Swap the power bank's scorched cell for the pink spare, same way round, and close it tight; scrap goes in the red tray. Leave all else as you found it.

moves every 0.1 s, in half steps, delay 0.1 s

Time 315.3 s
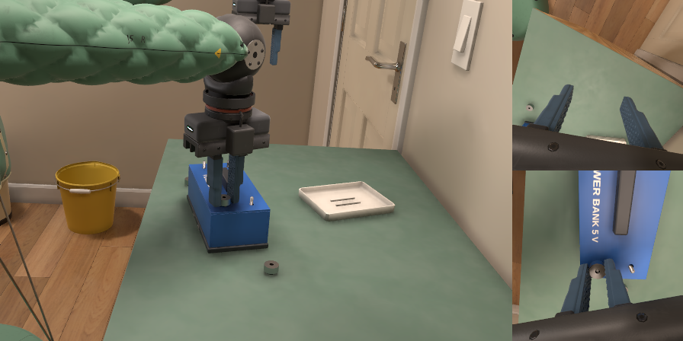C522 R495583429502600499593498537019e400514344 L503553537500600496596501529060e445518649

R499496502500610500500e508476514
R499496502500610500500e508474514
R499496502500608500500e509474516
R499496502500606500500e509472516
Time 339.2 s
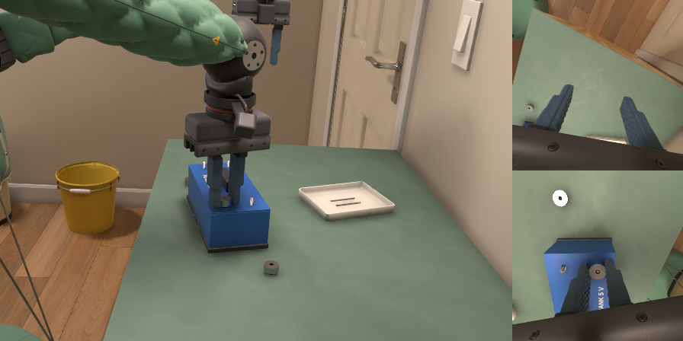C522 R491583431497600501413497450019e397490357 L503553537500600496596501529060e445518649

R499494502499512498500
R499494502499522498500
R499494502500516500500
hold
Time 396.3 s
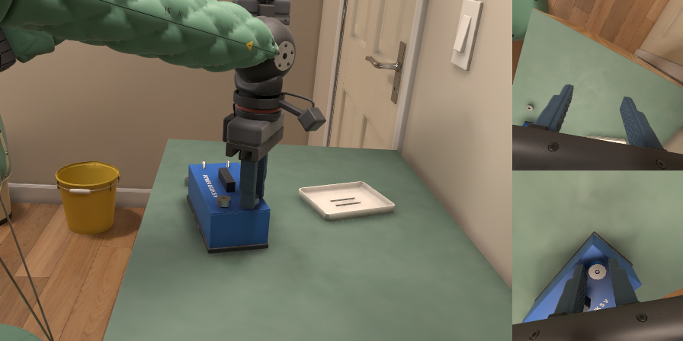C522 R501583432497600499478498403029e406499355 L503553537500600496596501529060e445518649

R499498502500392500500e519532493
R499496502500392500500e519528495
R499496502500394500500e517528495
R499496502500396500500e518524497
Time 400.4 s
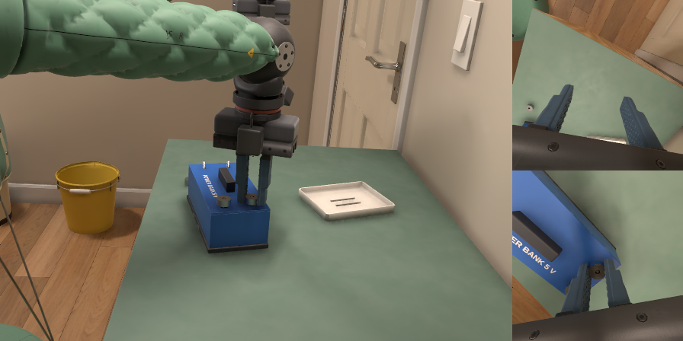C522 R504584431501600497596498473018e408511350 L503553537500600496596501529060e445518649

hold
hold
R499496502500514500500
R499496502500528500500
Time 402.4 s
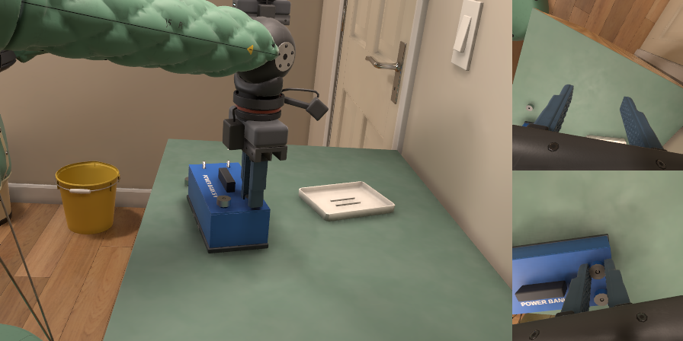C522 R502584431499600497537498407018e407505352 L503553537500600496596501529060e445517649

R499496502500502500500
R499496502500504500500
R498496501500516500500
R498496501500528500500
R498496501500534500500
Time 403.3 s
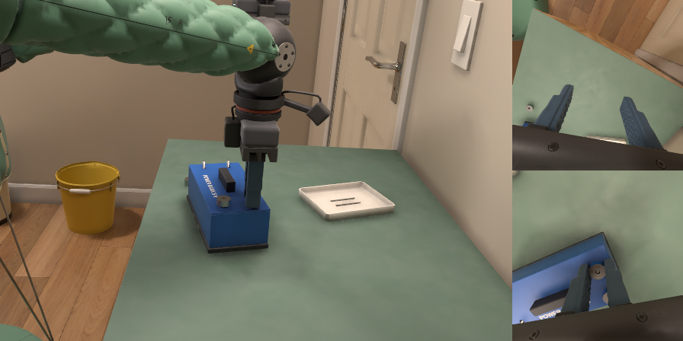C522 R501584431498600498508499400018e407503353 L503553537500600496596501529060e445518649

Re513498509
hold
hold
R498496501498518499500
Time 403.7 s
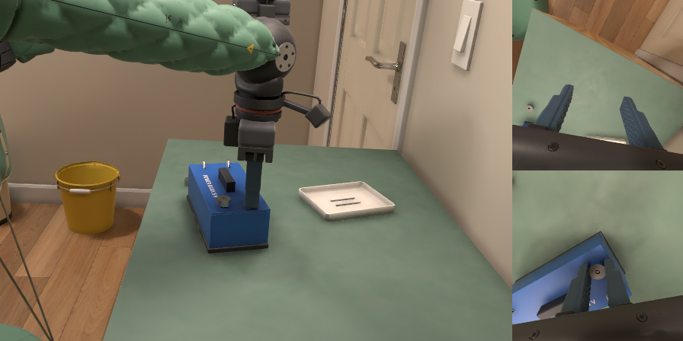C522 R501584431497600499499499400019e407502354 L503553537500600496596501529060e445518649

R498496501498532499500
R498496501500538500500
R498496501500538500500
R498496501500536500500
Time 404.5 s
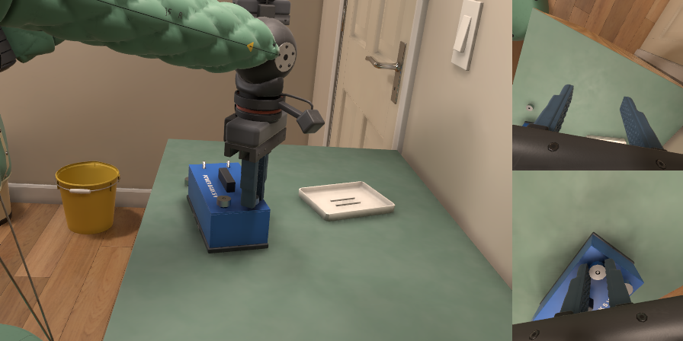C522 R501584432497600499461498408020e407498356 L503553537500600496596501529060e445518649

R499496502500514500500
R498496501500530500500e513496509
R496496501499536498500e513494509
R496496501499534498500e511492511
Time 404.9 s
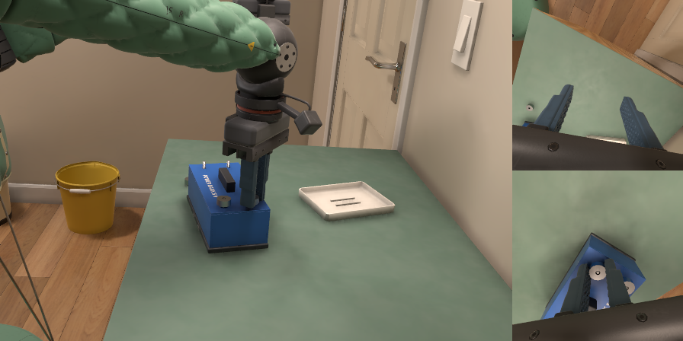C522 R501584432496600500451498413019e407497356 L503553537500600496596501529060e445518649

R496496501500534500500e512488515
R496496501500532500500e514490515
R498496501498520501500e516494512
hold
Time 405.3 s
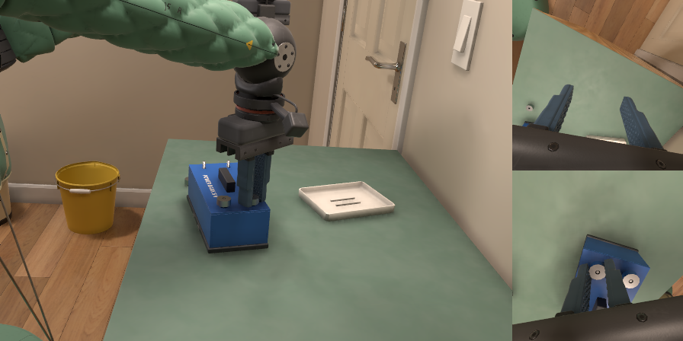C522 R501584433497600501431498428019e406495357 L503553537500600496596501529060e445517649

R498496501500504500500
hold
R498496501500504500500
R498496501500516500500
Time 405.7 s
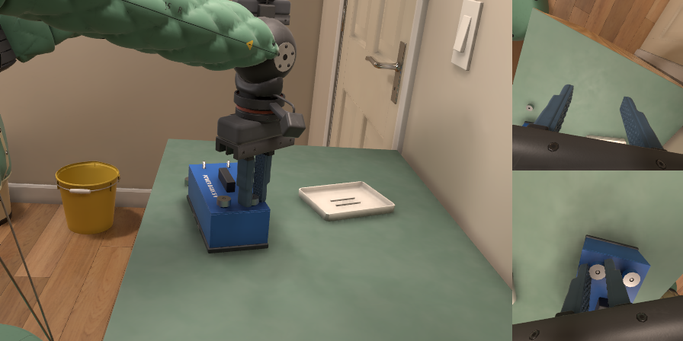C522 R501584433497600501429498430019e406495358 L503553537500600496596501529060e445517649

R498496501500530500500
R498496501498536501500
R497496503498538501500
R497496503500536500500
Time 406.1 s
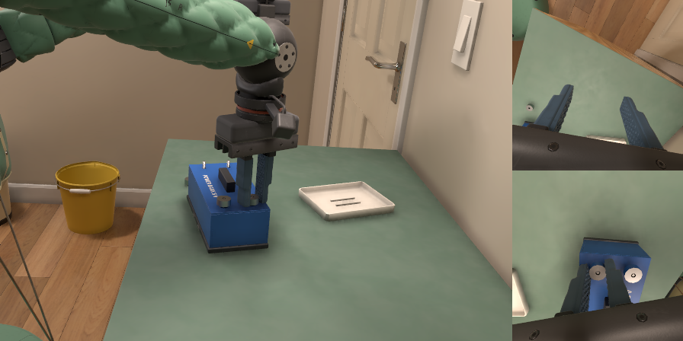C522 R501584433497600501414498448020e406492360 L503553537500600496596501529060e445517649

R497496503500534500500
R498496501500522500500
hold
hold
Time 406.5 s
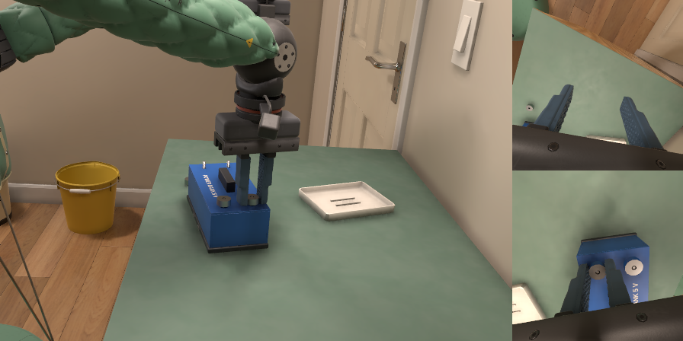C522 R501584434497600502407498462020e406490361 L503553537500600496596501529060e445517649

R498494501499516498500
R498494501499530498500
R497494503498534501500
R497494503498534501500
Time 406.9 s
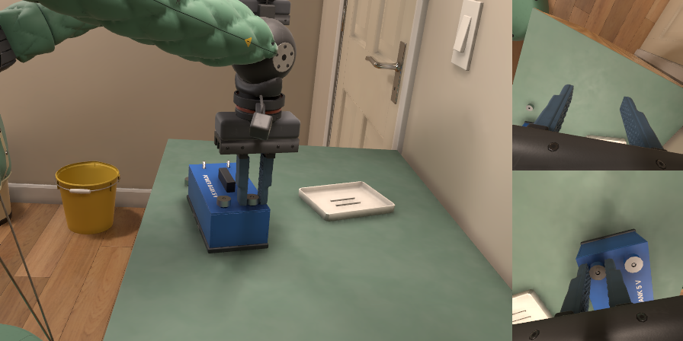C522 R501584434498600502403498476019e405488361 L503553537500600496596501529060e445517649

R497494503500534500500
R497494503500532500500
R498494501500520500500
hold
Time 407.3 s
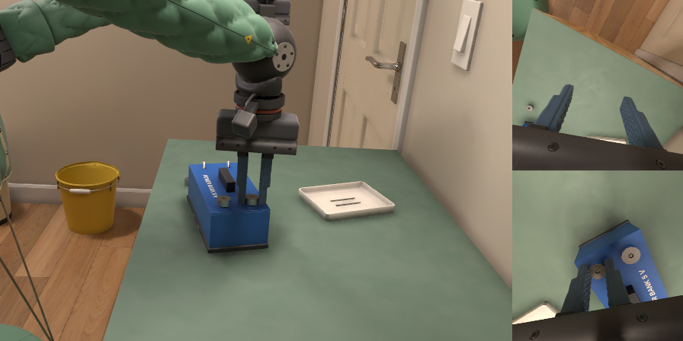C522 R502584435498600502400498499019e405485364 L503553537500600496596501529060e445517649

hold
R498496501500502500514
R498496501500502500511
hold
hold
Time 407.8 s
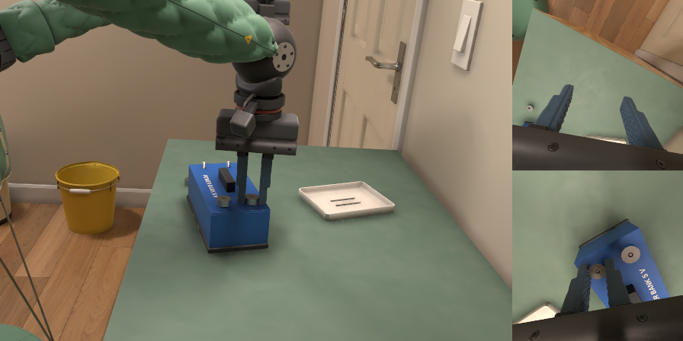C522 R502584434498600503400498500029e405484365 L503553537500600496596501529060e445517649

R497494503
R497482503
R499472502
R498470501500492500500
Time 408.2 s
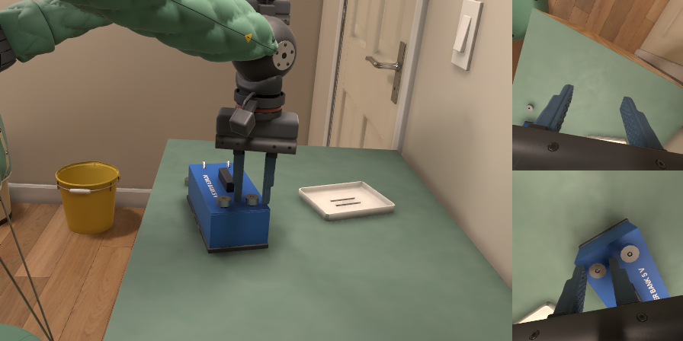C522 R502582435498600503400498501029e405484365 L503553537500600496596501529060e445517649

R497474503500484500500
R494476510500474500505
R493474521500466500500
R492480531500462500500
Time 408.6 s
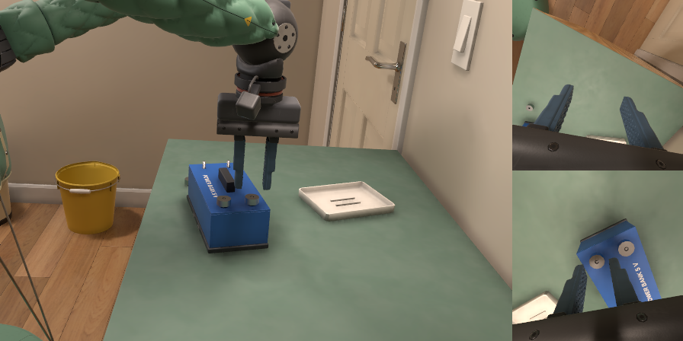C522 R501576435497600502401498486029e403484364 L503553537500600496596501529060e445517649

R492488538500462500497
R490492540500462500500
R488492539500462500500
R485494537500464500500e527512509
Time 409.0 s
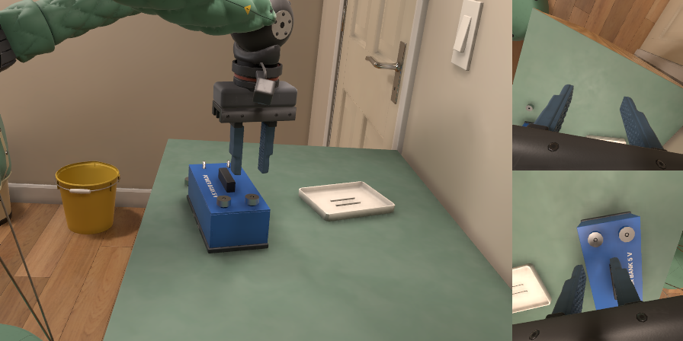C522 R499574442497600502408498461032e405484365 L503553537500600496596501529060e445517649

R486496539500462500500
R488498539500464500500
R490496540500464500500
R490498538500462500500
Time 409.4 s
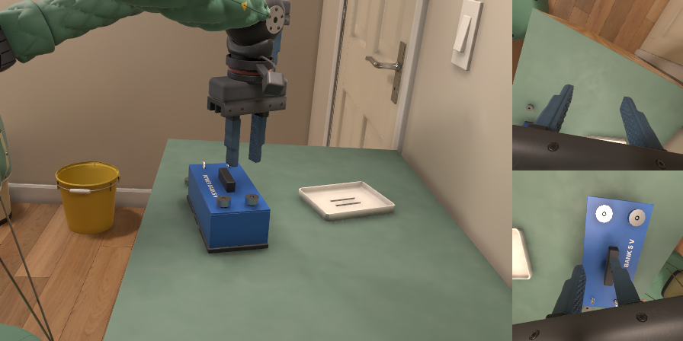C522 R497574449497600500422498437032e408485366 L503553537500600496596501529060e445518649

R488498539500462500500
R486500539500462500500
R486498541502462499500
R488498541502462499500
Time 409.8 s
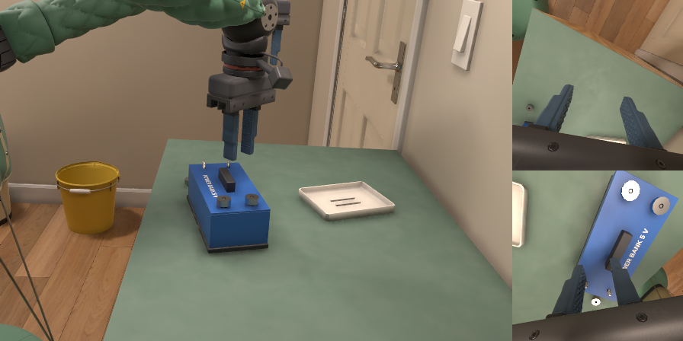C522 R494575456497600499443497418032e412486369 L503553537500600496596501529060e445518649

R488496541500464500500
R488498541500464500500
R488498541500462500500
R488502541500462500500e536512517
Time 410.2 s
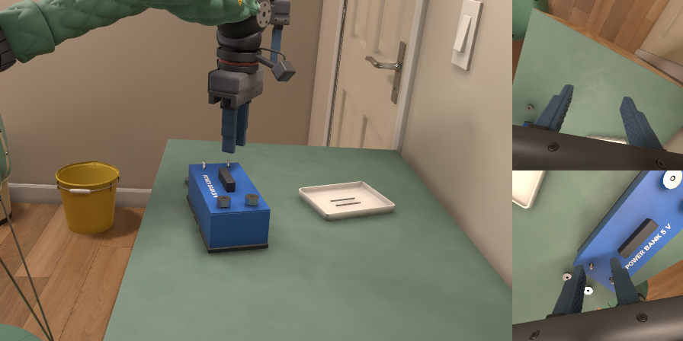C522 R492575464497600499468498405032e416486371 L503553537500600496596501529060e445518649

R490504538500464500500e538514517
R490504538500464500500
R488502539500462500500
R488502539502462499500
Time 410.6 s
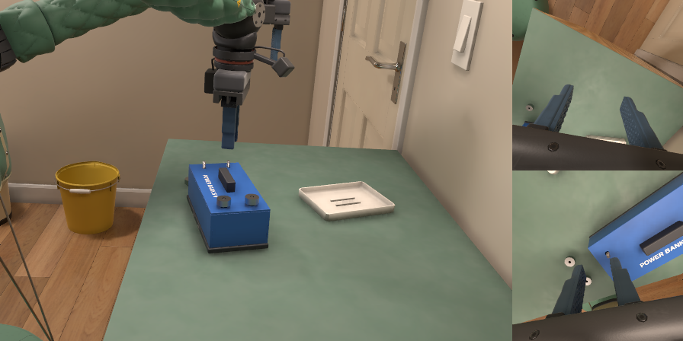C522 R491576472497600498496498400032e421487375 L503553537500600496596501529060e445517649

R488506539502462499500
R490510538500464500500
R490512538500464500500
R490516534500462500500
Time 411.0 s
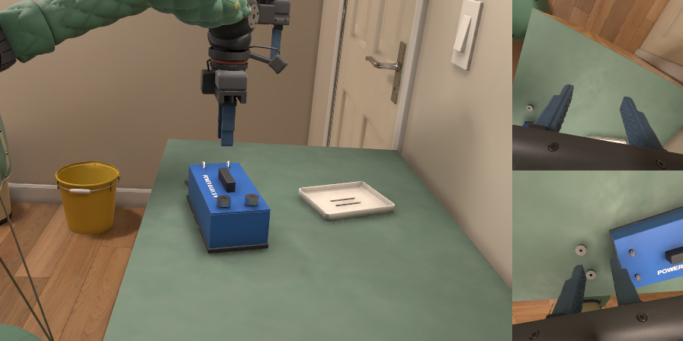C522 R489578480498600497524498403032e426487378 L503553537500600496596501529060e445517649

R491522527500462500500e537524515
R493526521500464500500
R494530516500462500500
R494534510500462500500
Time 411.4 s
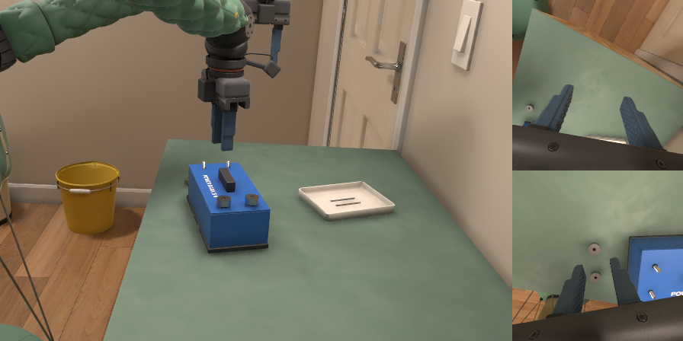C522 R488583485499600497550498413032e431491381 L503553537500600496596501529060e445517649

R495536505501464498500
R496536501502464499500
R498532501500464500500
R499526502500470500500e526530503
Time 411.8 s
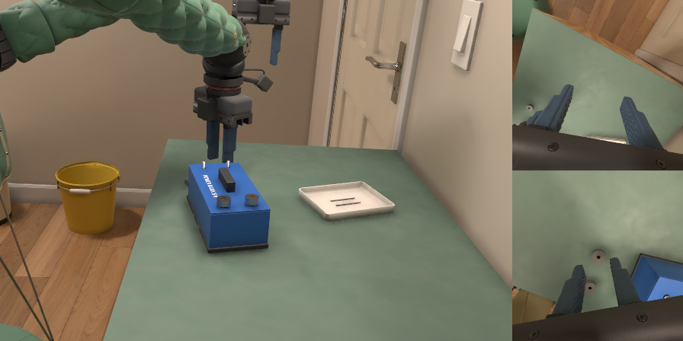C522 R488591486500600497572498431032e435495381 L503553537500600496596501529060e445517649

R499518502500478500500e521526502
R498508501e516516504
Re512508507
R496496501499500498500
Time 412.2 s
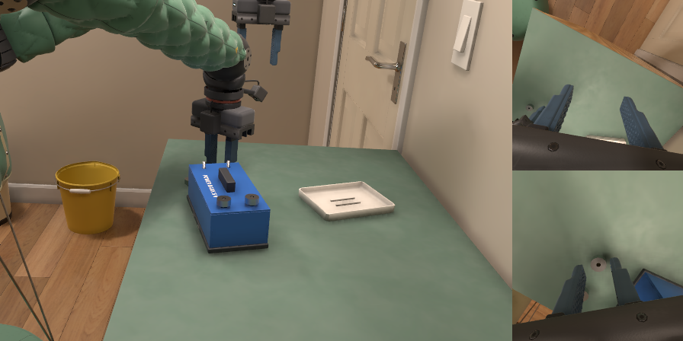C522 R489596486500600497583499444032e438499380 L503553537500600496596501529060e445517649

hold
hold
R501500502500496500500
R500506500500490500500
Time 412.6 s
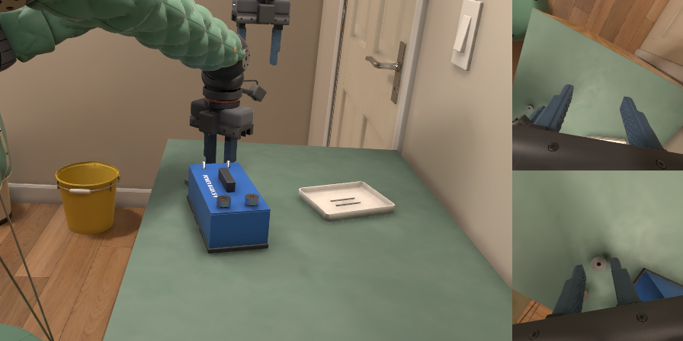C522 R488596486500600497583498444032e437499380 L503553537500600496596501529060e445517649

R500510500500482500500
R500512500500478500500
R498512501500482500500
R499508502500486500500
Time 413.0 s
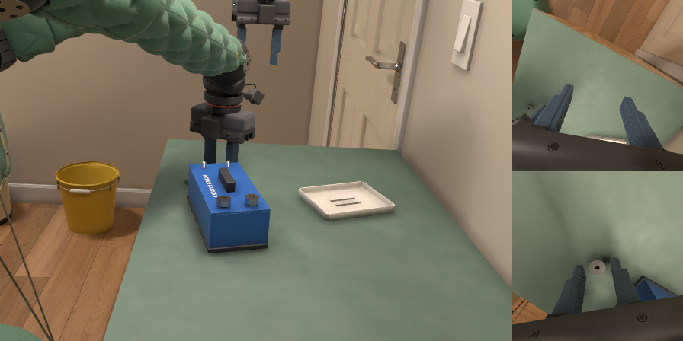C522 R489598486501600497589498454032e438501380 L503553537500600496596501529060e445517649

R499502502
hold
hold
R496498501
R496498501500500500494
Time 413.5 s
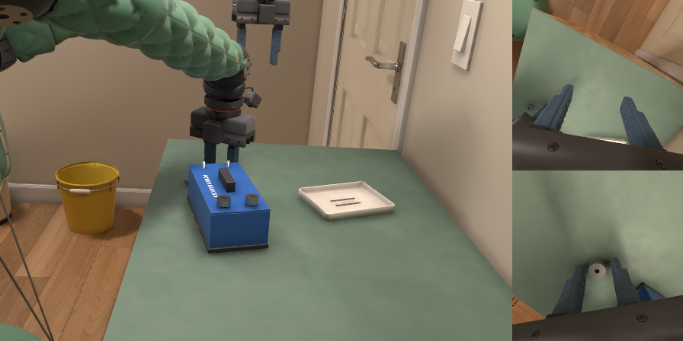C522 R489600486501600497592498460032e439502380 L503553537500600496596501529060e445517649

hold
hold
hold
R498496501500500500494
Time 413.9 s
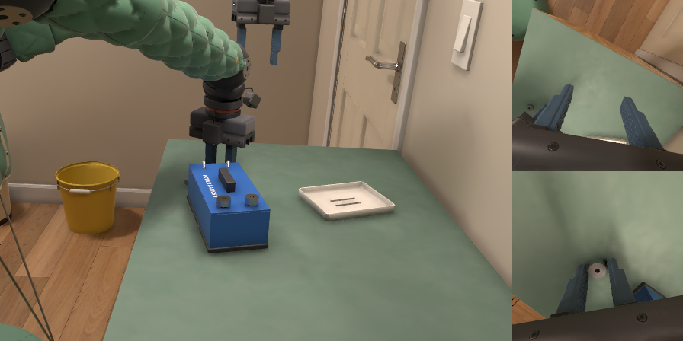C522 R489600486501600498592498460026e439502380 L503553537500600496596501529060e445517649

hold
R498496501499500498494
hold
R497498503498500501494
